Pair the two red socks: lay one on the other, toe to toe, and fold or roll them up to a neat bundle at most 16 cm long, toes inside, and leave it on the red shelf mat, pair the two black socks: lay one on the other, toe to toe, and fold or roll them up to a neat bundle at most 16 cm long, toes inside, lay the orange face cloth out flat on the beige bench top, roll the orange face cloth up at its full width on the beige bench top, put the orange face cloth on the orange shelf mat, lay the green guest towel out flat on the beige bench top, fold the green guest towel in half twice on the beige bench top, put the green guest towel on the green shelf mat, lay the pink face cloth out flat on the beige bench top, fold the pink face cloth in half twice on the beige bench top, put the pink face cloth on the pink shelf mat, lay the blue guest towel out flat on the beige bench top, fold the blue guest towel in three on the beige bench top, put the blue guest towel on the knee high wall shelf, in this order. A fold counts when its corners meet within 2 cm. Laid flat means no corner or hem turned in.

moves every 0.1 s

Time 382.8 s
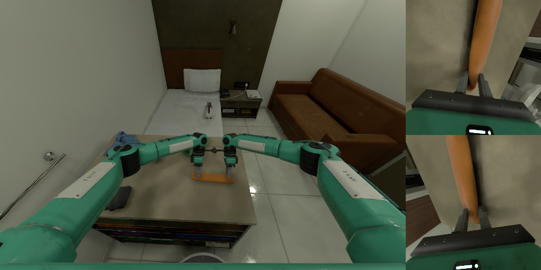C540 R534673356497587451504549587024e596588322 L491674357497587451496451413024e425596327 E500542

R500500504516500499500 L499499503516500499500
R500499505517500499508e514489497 L499499505517500499508
R500498505517500499500e513489497 L499499506517500499500
R500498505517500500506e512492497 L500499505517500499506
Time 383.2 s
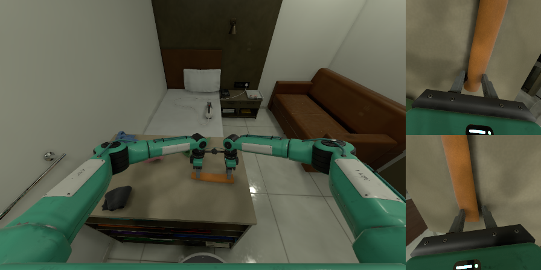C540 R534674358499596473504527596040e603584321 L490674360498596474495474404040e416592327 E500542

R500499505515500500500 L500499504515500499500
R500499504513500500506 L500498504512500499506
R500499504512500500500 L500498504511500500500
R499498503510500500504 L500498504511500500504
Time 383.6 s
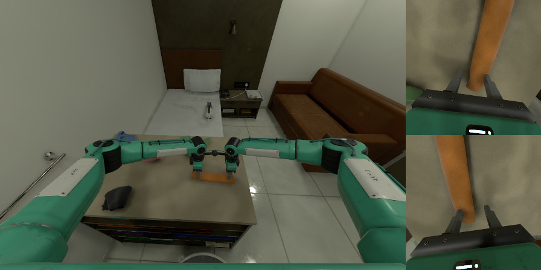C540 R534673361499600494504506600052e607582319 L491673362499600493495493400052e411590327 E500542

R500493502506500499500 L500494503507500499500
R500488501503500499505 L499489501502500500505
R500485497 L499485496
R499484491500500500505 L499484490500500500505e495491502
